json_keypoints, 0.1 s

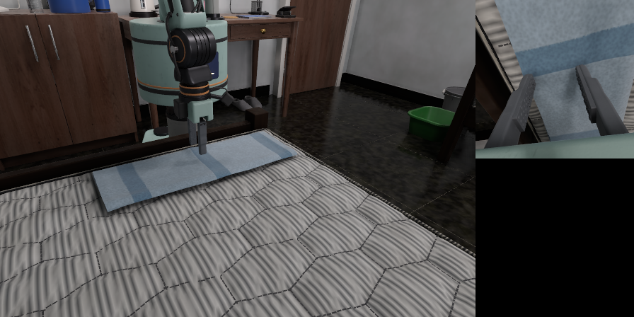R 500 -168 585, 0 0 -100, 100 -2 0, 47. Camera 1078 -413 914, -74 46 -50, 52 86 2
{"arm": {"points": [499.7, -168.5, 704.6, 466.1, -167.6, 584.6, 532.9, -168.9, 584.5]}}

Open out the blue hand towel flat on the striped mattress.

{"arm": {"points": [499.1, -169.2, 686.6, 466.0, -168.6, 566.6, 532.8, -169.7, 566.7]}}
